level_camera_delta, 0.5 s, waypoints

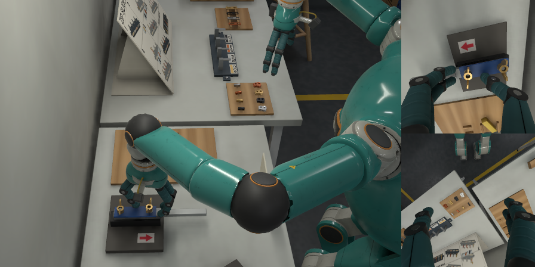R 232 730 1063, 0 100 0, -47 0 -88, 126, tips 0 -75 146, 12 74 147, -12 74 147. L -90 899 691, 0 100 0, -98 0 21, 45, tips 0 31 145, 12 -30 147, -12 -30 147. Camera 971, 2 69 72, 100 -3 0

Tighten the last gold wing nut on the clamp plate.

R500500500 L500500500500500500483t500492500i500509500m500509500
